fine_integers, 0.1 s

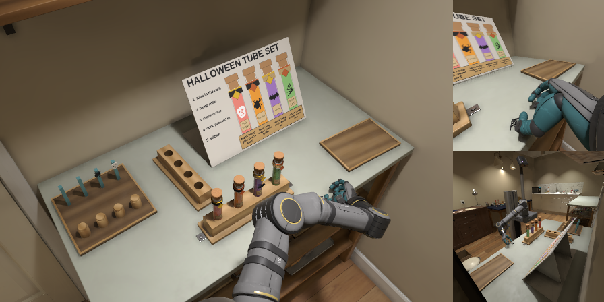R 317 -508 19, 71 26 -65, 38 -92 4, 14, tips 14 21 91, 14 58 92, 5 36 62. Base. Camera -68 138 960, 55 -39 -74, -57 -82 0
31700,-50824,1900,-26886,-5584,-12483,1411,1418,2070,9086,1436,5843,9150,522,3639,6207,0,0,0

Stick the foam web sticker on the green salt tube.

31421,-51051,1731,-26312,-4981,-13456,1381,1491,2102,9034,1438,5849,9146,523,3641,6218,0,-11,0
